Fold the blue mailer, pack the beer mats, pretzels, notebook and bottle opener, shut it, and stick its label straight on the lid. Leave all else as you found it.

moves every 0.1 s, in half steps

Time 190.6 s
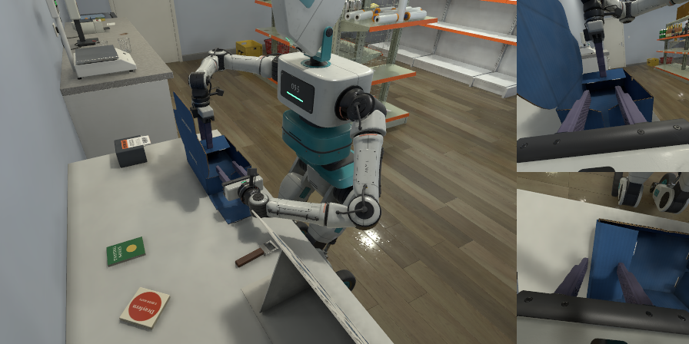C536 R444670535501600501547500412061e453605609 L467666488454506589589500546053e570653409

R498514499
R498514499
R498514499
R498514499
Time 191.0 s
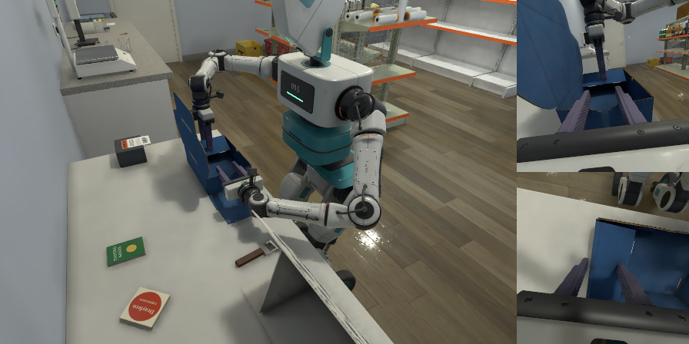C536 R443672534501600501547500412062e453606609 L467666488454506589589500546053e570653409

R500514500
R500514500
R499514502
R499512502
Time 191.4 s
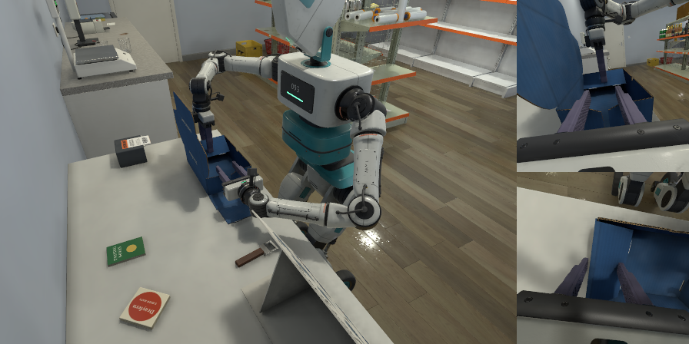C536 R444675535501600500547500412062e453607609 L467666488454506589589500546053e570653409

R500512500
R501512498
R499510497
hold
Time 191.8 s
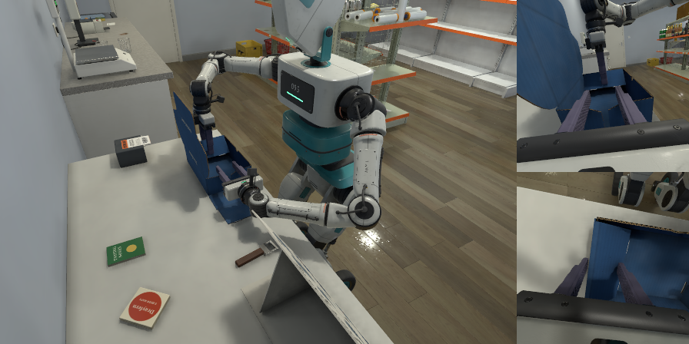C536 R444677534501600501547500412062e453607609 L467666488454506589589500546053e570653409

hold
hold
R497504501
R495508504
R494510506
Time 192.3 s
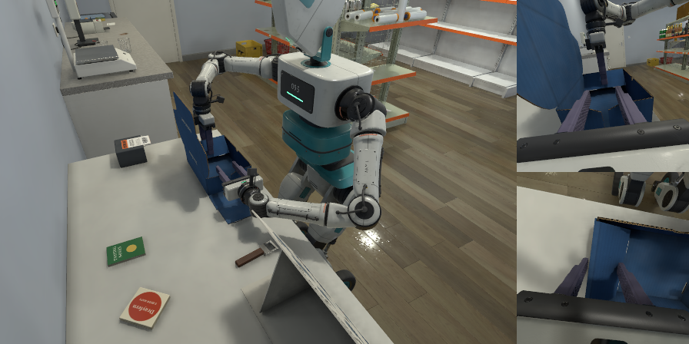C536 R444677535501600501547500412062e453608609 L467666488454506589589500546053e570653409

R494510506
R493510508
R493510508
R495508509
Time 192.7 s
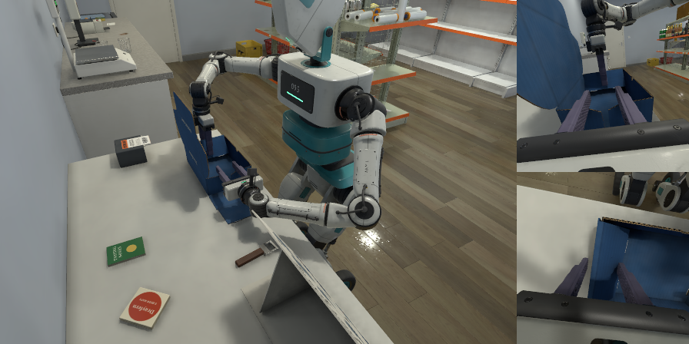C536 R443679536501600500547500412062e454608610 L467666488454506589589500546053e570653409

R494506511
R493506510
R493506510
R493508510
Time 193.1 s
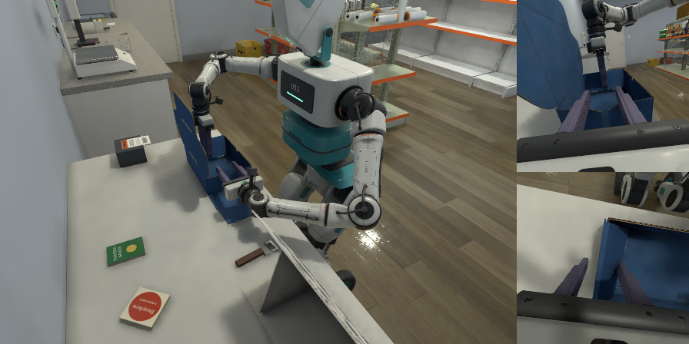C536 R442680538501600500547500412062e454609612 L467666488454506589589500546053e570653409

R493508508
R495506504
hold
L501518498
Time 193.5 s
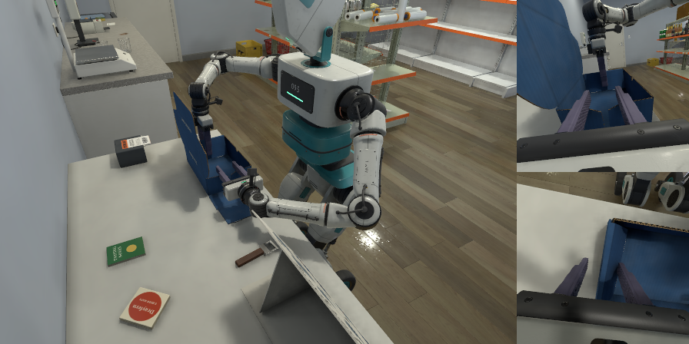C536 R441681539501600500547500412062e455609613 L467666488454506589589500546053e570653409

hold
R497502501500500500495
R499506502
R500508500
R500506500
